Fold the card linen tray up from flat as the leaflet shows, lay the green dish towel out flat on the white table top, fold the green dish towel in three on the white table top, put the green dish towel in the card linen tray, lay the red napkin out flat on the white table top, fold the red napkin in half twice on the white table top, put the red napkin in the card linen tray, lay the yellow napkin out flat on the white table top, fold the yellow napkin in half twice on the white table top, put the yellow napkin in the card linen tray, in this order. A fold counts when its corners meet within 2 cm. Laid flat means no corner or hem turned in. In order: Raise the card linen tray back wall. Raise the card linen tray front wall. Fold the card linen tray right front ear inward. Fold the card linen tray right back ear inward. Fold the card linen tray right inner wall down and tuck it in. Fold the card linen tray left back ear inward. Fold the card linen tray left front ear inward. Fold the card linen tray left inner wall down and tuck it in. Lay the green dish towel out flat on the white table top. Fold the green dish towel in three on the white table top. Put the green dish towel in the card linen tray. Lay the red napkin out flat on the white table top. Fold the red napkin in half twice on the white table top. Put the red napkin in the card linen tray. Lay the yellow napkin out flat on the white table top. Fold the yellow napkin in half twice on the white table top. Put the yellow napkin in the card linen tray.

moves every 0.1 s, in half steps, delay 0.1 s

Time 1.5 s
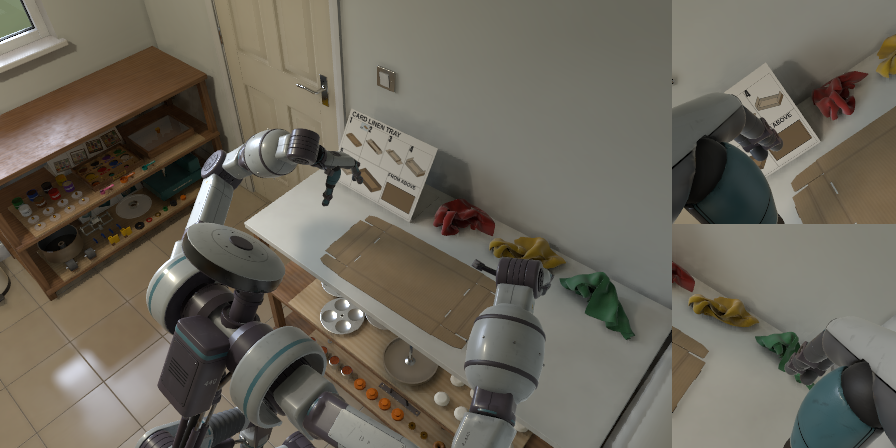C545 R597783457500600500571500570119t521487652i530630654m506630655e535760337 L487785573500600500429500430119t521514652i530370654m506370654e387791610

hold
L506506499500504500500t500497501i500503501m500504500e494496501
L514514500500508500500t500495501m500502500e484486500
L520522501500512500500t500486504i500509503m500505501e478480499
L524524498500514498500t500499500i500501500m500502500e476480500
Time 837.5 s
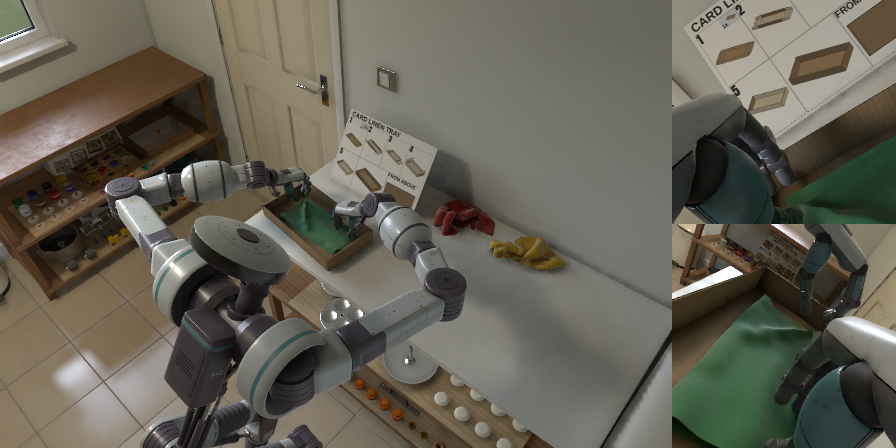C545 R485866610486599509430483569035t521530653i530586655m506586655e555807484 L444858652519597516427525436024t521464653i530419654m505420654e306798590

L507508495508502489500t500496500i500504500m500505500
L506510497508502489500t500497500i500505500
L508512499509504491500t500496500m500505500
L510520500t500496500i500505500m500505500
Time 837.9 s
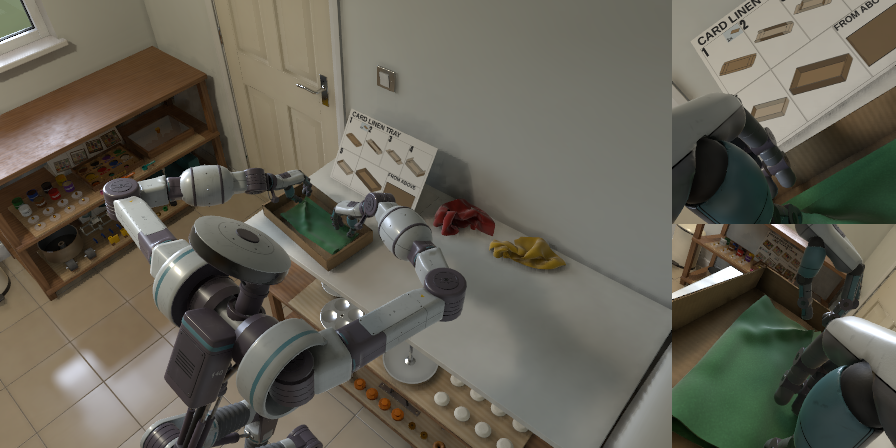C545 R485866610486599509430483569035t521530653i530586655m506586655e555807484 L446859651526594522428534439016t522460653i530423655m505424654e305798589

L510530500t500499500i500501500m500501500
L509532503500500498500t500493498i500505499m500502499
L505526505t500499500i500502500m500501500
L501516504t500496499i500503499m500502499
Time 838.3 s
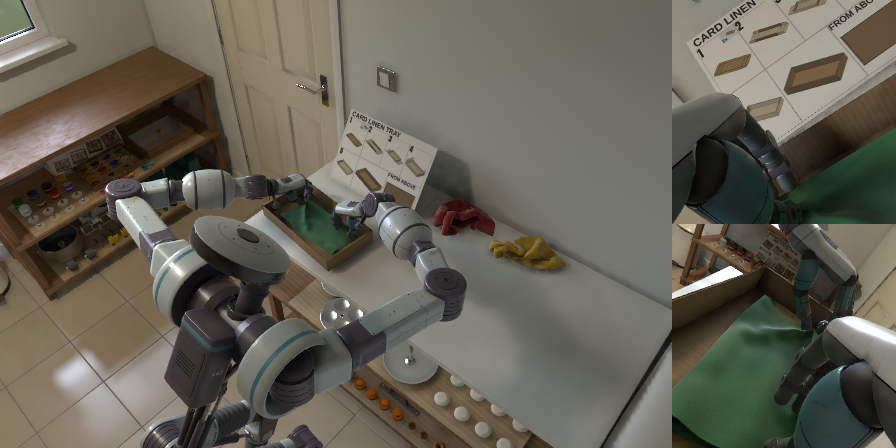C545 R485866610486599509430483569035t521530653i530586655m506586655e555807484 L448864652529593524429537441009t522456653i530427654m505427654e306800590

Lt501492498i500505498m500504499
L499502504t500502500i500499500m501500500
L497500509t500499500i500501500m500501500
L497500509t500495498i500504499m500501499
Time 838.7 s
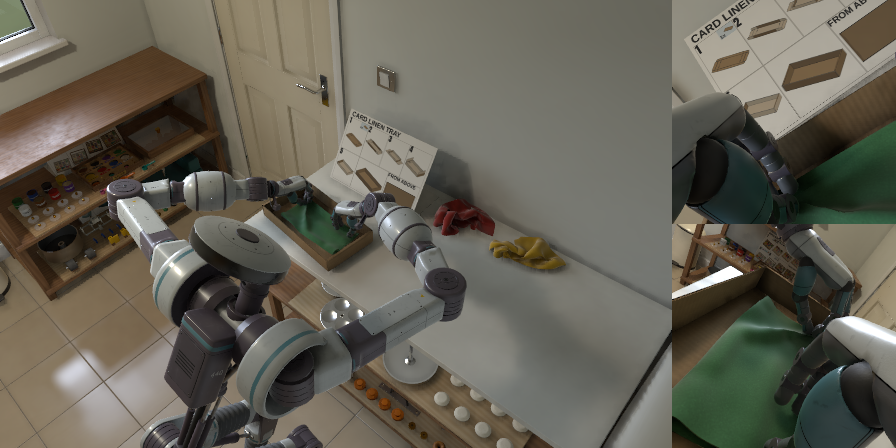C545 R485866610486599509430483569035t521530653i530586655m506586655e555807484 L448866652529593524429537441000t522450651i530432653m506430653e306800590

L497500509t501491497i500507498m500503499
L499502506t500494498i500505499
L499500506t500497499i500502499m500501500
L501496504t500499500
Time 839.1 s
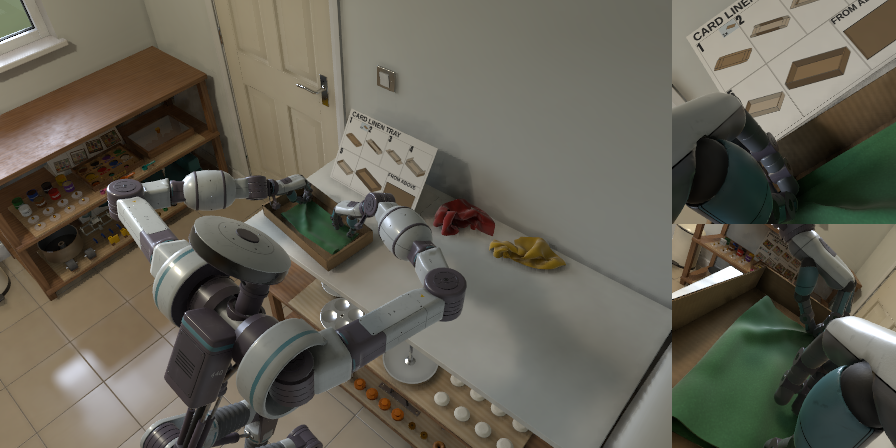C545 R485866610486599509430483569035t521530653i530586655m506586655e555807484 L447866654529593524429537441000t522448650i530434653m506432653e306800590

L501490504t500500501i500501500m500499501
L499490506t500502501i500500501
L499492508t499506503i500496502m500497502
L500494512t500506502m500498501
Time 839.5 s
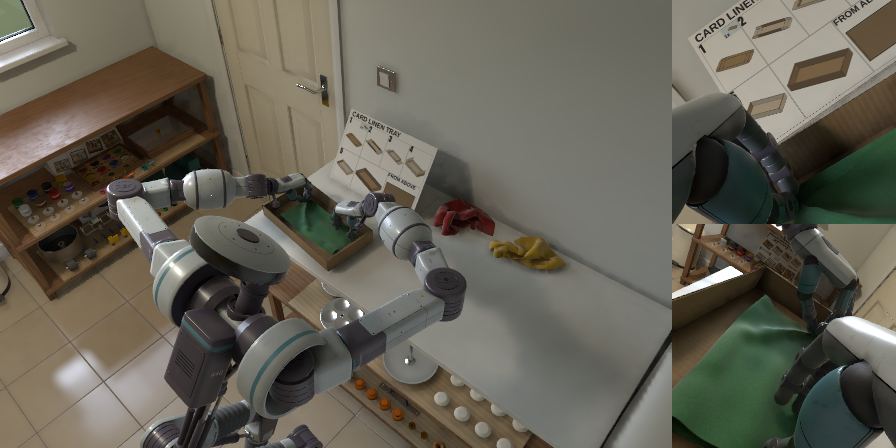C545 R485866610486599509430483569035t521530653i530586655m506586655e555807484 L447865655529593524429537441000t522449651i530433653m506431653e306800590

L500498516
L498502514
L499506508
L501510504
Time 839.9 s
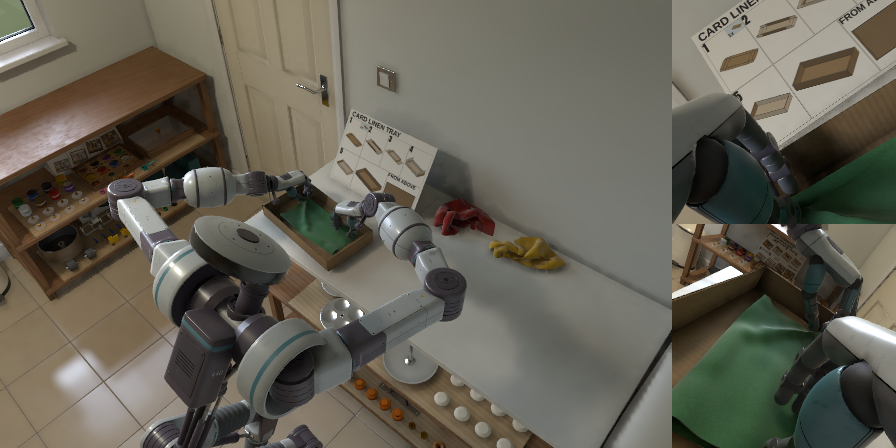C545 R485866610486599509430483569035t521530653i530586655m506586655e555807484 L447864657529593524429537441005t522455653i530429655m506429654e307800591

L501512504
hold
Lt500501500i500499500m500499500
L500490500t499502500i500498500m500498500
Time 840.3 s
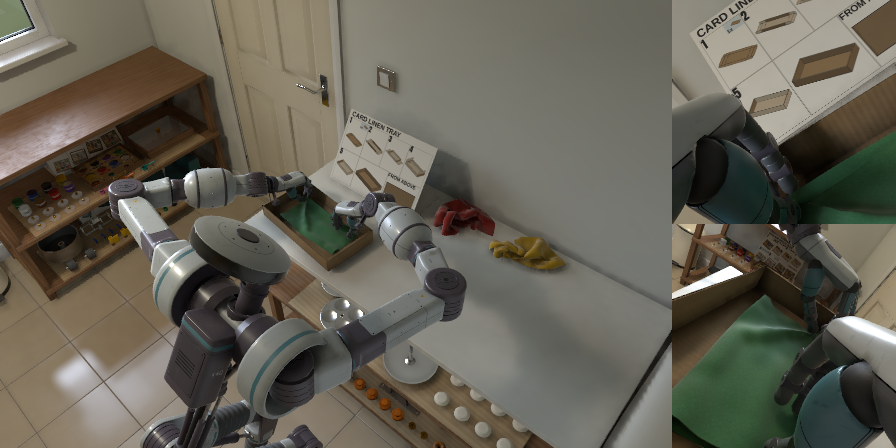C545 R485866610486599509430483569035t521530653i530586655m506586655e555807484 L447866658529593524429537441005t522455653i530429655m506429654e307801591

L502478502i500499500m500499500
L502472502498498502500t499504500i500497500m500497500
L502474498497498505500t500501500i500499500m500499500
L499478494493498509500t500504500i500496500m500496500
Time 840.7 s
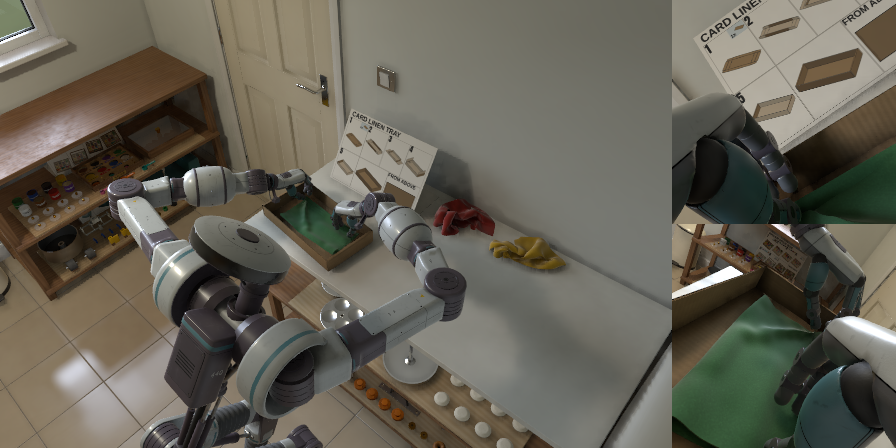C545 R485866610486599509430483569035t521530653i530586655m506586655e555807484 L447862658528593524429537440009t521457653i530428655m506428654e307800591

L495482491490498512500t500501500i500499500m500499500
Rt499497500 L492486487490498512500t500504500i500496500m500496500
L491490483490498512500t500501500i500499500m500499500
L491494483491498509500t500504500i500496500m500496500
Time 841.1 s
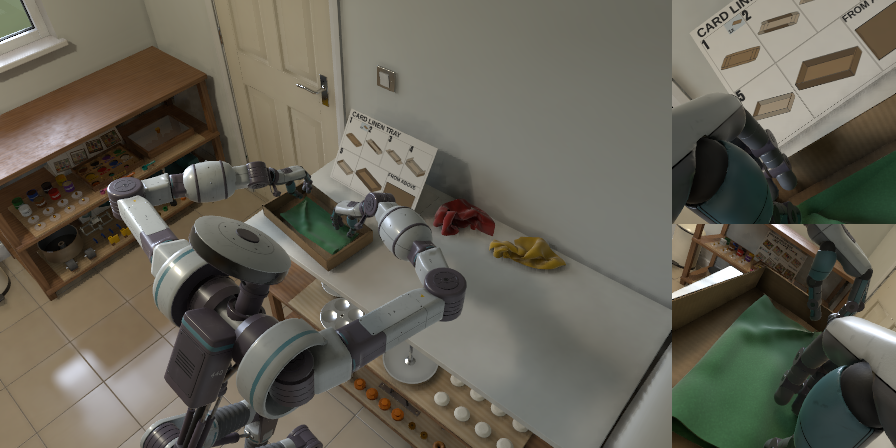C545 R485866610486599509430483569035t521530653i530586655m506586655e555807484 L446859656522596518428528437015t521460653i530425655m506425654e307799591

L492498485493498509500t501505500i500495500m500494500
L495500491i500495500m500495500
hold
Lt500501500
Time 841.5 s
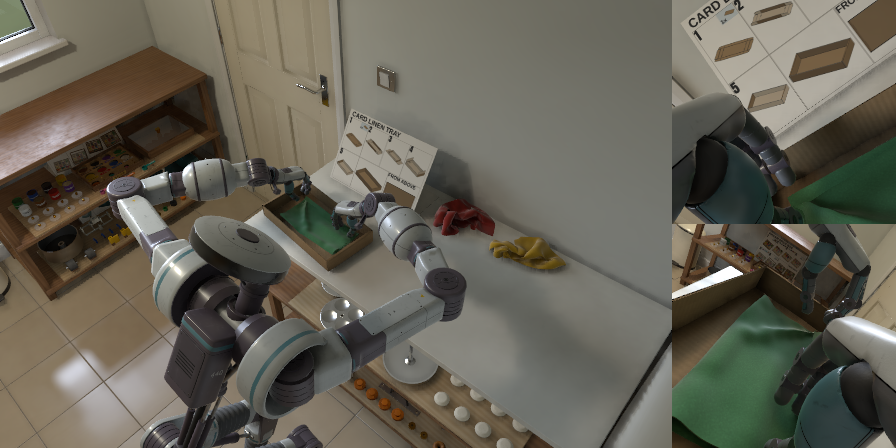C545 R485866610486599509430483569035t521530653i530586655m506586655e555807484 L444858653516598514427521435025t521465653i530419655m506419654e307799591

hold
hold
hold
Rt500498501 L500500502
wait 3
R498478500t500497500 L499476496496502503500t500501500i500499500m500499500
R496454501e502470500 L497452490495504505500
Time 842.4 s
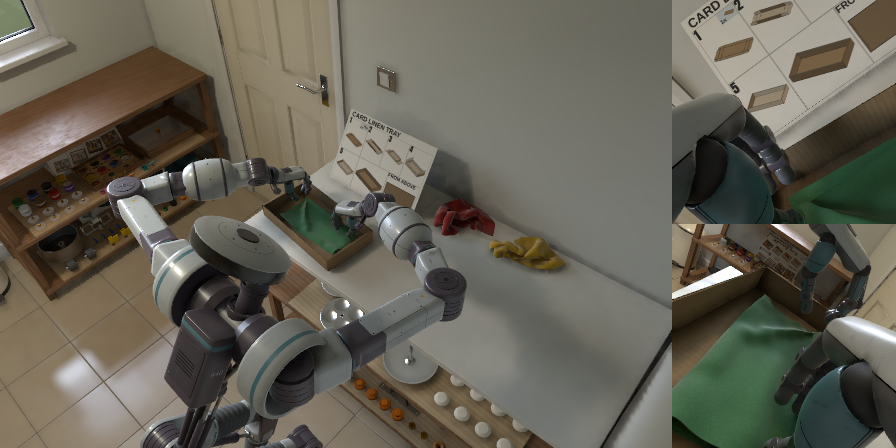C545 R485866610486599509430483569035t521531654i530586655m506586655e555807484 L444858653516598514427521435027t522466653i530418655m506418654e307799591

R496440501t500499500e504462499 L496440488493506507500i500499500m500499500
R498446498500502500500t500502500e504464497 L498448486493506507500t500501500i500499500m500499500e505490505
R504458497500510498500 L504458485495506505500t500501500m500499500
R512460498500518498500 L508462485498508502500i500499500m500499500
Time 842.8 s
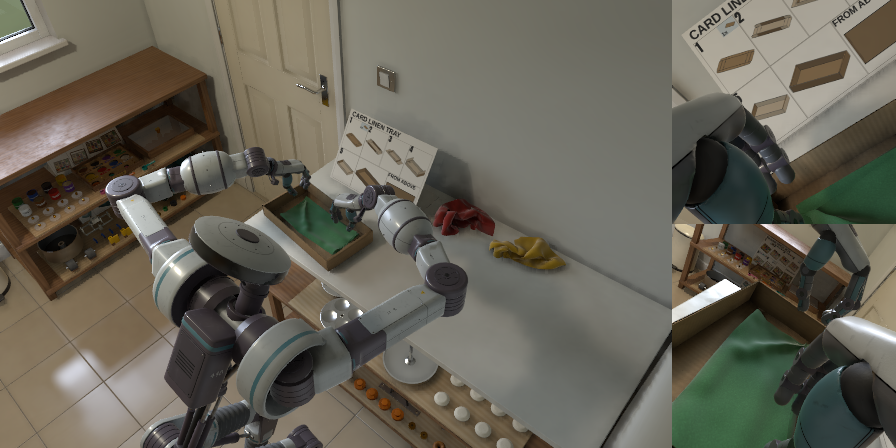C545 R485856609486599509430483570037t521529654i530586655m506586655e555801484 L443848650512599509424515437029t521467653i530417655m506417655e308798592

R521466493498524498500 L511472476500508502500t500502500i500499500m500499500
R531464491498526498500 L514470474500508500500m500499500
R545464487497528496500e515436467 L518472469500508500500t500502500i500499500m500499500
R554468484497530496500t500499500i500501500m500501500e515432463 L521474468500510500500m500499500
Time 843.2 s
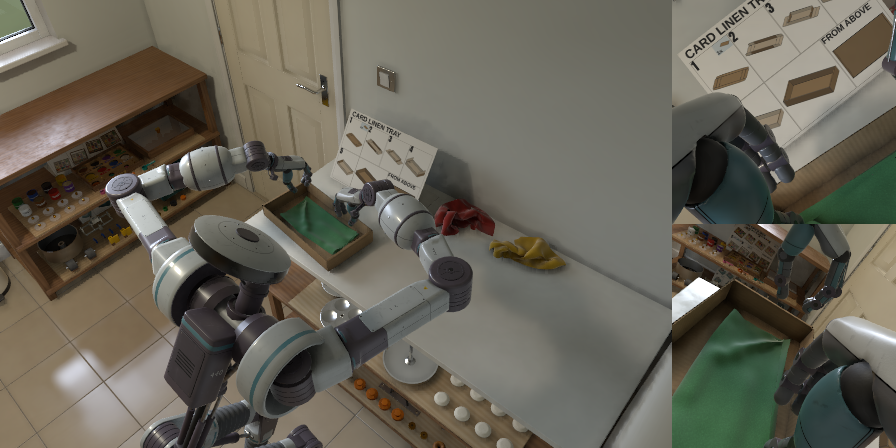C545 R489848608489599510442485580035t521530654i530586655m506586655e558791480 L445841646511599509420514441032t521468653i530416655m506416655e308796592

R566468482499530496500 L527476466500510500500t500501500i500498500m500498500
R574472481499530496500 L531478463498510500500i500499500m500499500
R580476480497532494500 L532480461498510500500t500502500i500498500m500498500
R580476482497534494500e510448458 L535478462500510500500t500501500m500499500
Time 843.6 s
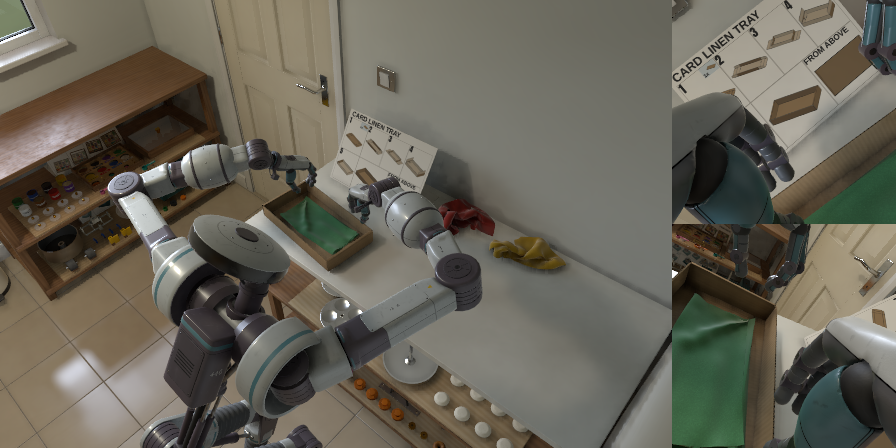C545 R502842605494599511460487591037t521529654i530586655m506587655e561779472 L450836639512599508417514447034t521469653i530415655m506414655e311796594

R580476484497536496500e506450463 L533480465500510500500t500502500m500499500
R585476485498536498500i500501500m500501500e506460463 L531482467500510498500m500499500
R593478486498534498500e507470465 L534482469500512498500e520498513
R601478487498534498500e507476467 L536484468502512498500
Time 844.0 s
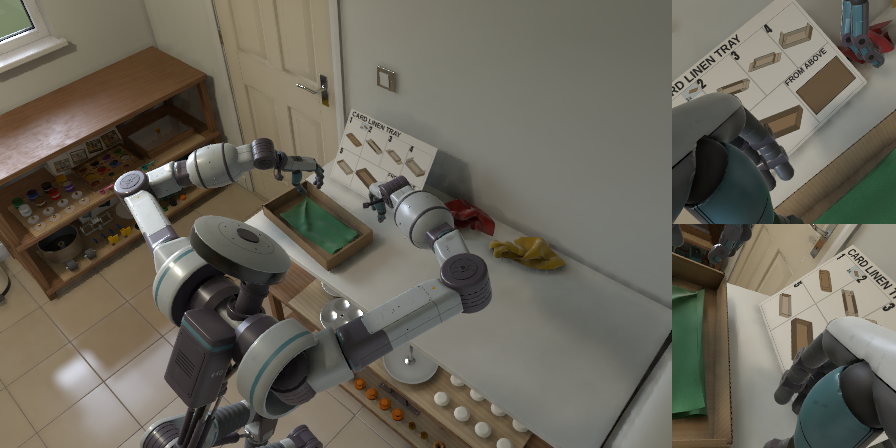C545 R519837601498599510483490598037t521529654i530587655m506587655e563770463 L457832632513599507413515453037t521471653i530413655m506413655e315797597

R605480488500534500500e507480467 L538484470502510498500
R605488488500534500500t500499500e506484471 L538490470500508498500i500499500
R605486488500534498500 L538488470500510498500
R603488486498532498500 L536490470500510498500
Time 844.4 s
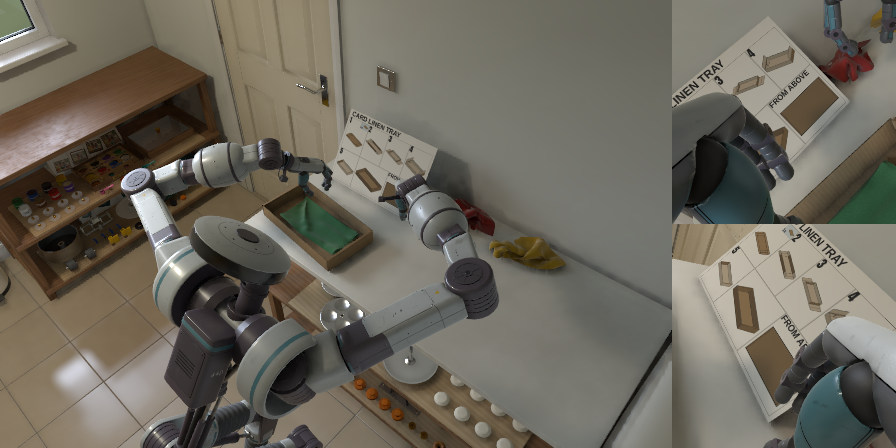C545 R540834598500600510508490599038t521529654i530587655m506588655e564766456 L465828625515599507410516460038t521471653i530413655m506413655e320797600

R601492483498532498500 L536490470500510498500
R597496483500530498500e504492483 L536490470500508498500
R591498486500526498500e502492488 L536492470500508500500
R583500489500524498500e501496494 L535492475500506500500
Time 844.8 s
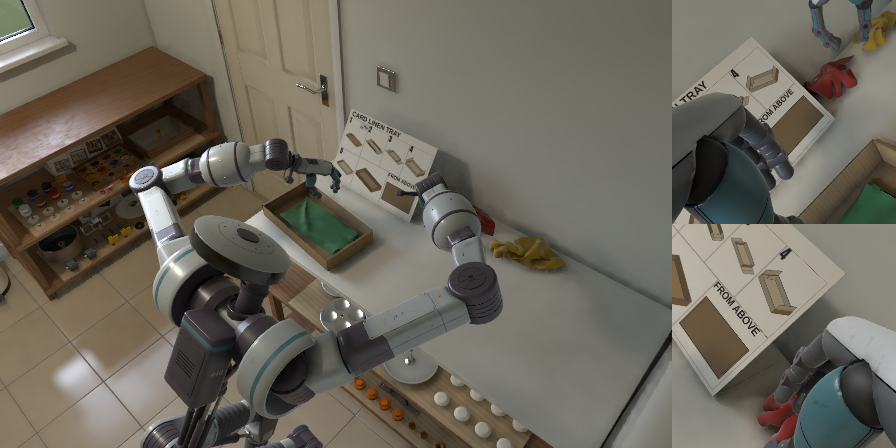C545 R561832595502600508530491595038t521529654i530587655m506588655e566765452 L472826619516599506408517466038t521471653i530412655m506413655e326798603

R578504492500520498500e501504496 L535494478500506500500
R574504493500518498500e501506496 L535494480500506500500
R571506491500516500500e502506498 L534494483500506500500e532500513
R568506492500516500500 L532492483500506498500e530494512
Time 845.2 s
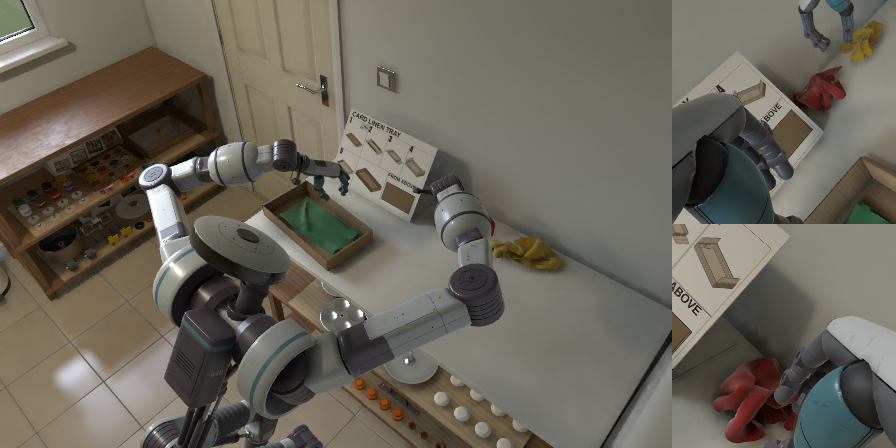C545 R578832593504600508544491590038t521529654i530587655m506588655e566765451 L479825614516599505406517470038t521471653i530412655m506413655e334799606

R564506492502514498500 L532492483
R560510493500514498500 L530498483500504500500
R562508493500514498500e500502502 L532494487500504500500
R555512492500512500500e501504504 L528496488500504500500
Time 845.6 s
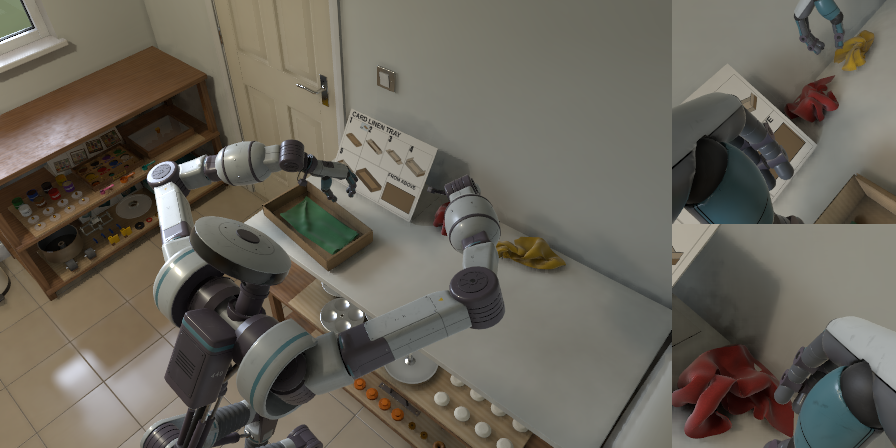C545 R592833591505600508553491584039t521529654i530587655m506588655e566768451 L486823610517598505405517473038t521471653i530412655m506413655e340799609

R533508493500508500500 L519498491
R512506496 L505502495500502500500
hold
hold
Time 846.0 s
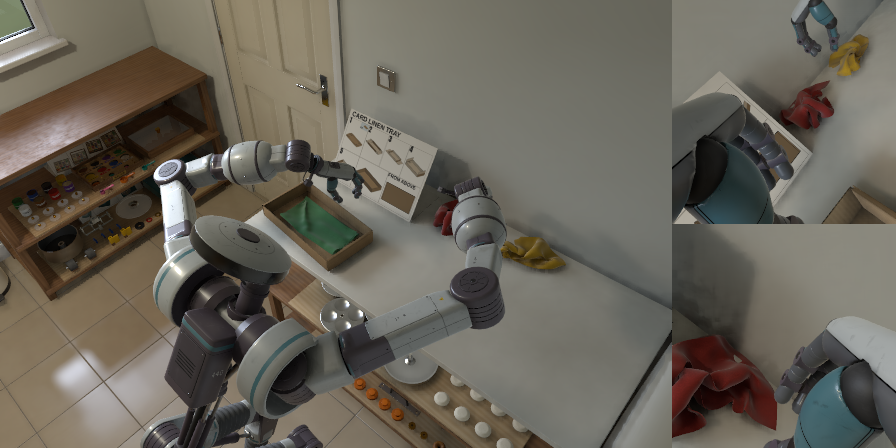C545 R599835590505600507558492581039t521529654i530587655m506588655e567768451 L490823608517599504405517475038t521471653i530412655m506413655e344798610

hold
hold
R494508503504492497500
R487514508508484497500t500501500i500499500m500499500
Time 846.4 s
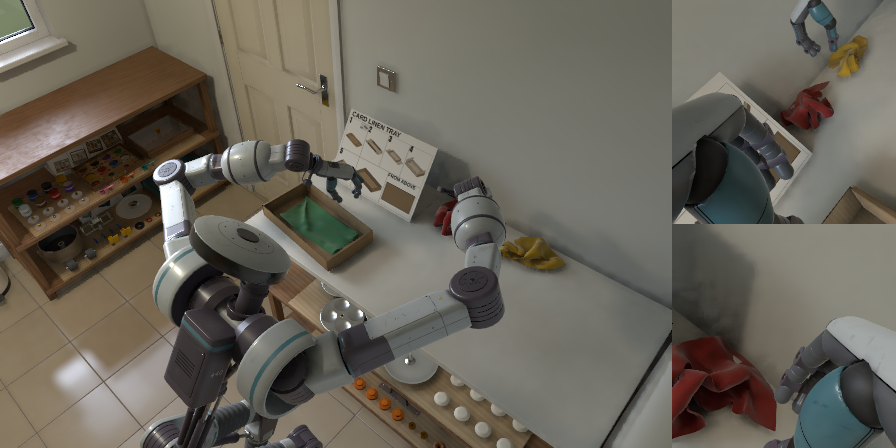C545 R599835590505600507558492581039t521529654i530587655m506588655e566768451 L490823609517598504405517475038t521471653i530412655m506413655e344798610

R483520509510480497500
R483522509510478497500t500502500i500498500m500498500
R485526510510476497500t500504499
R484526513512474496500t500503500i500498500m500498500e508528489
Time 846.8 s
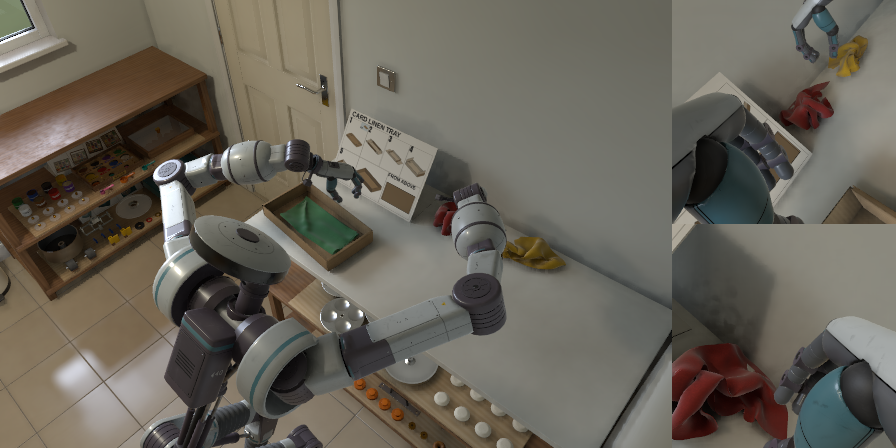C545 R596838592507599513547485587037t521529654i530586655m506587655e568772448 L490823609517598504405517475038t521471653i530412655m506413655e344798610

R481530511512472496500e508530487
R481530509514470498500t501506499i500496499m500498499
R483536509514466498500t500501500i500497500m500497500
R487536510514466496500t500504499i500497499m500498499
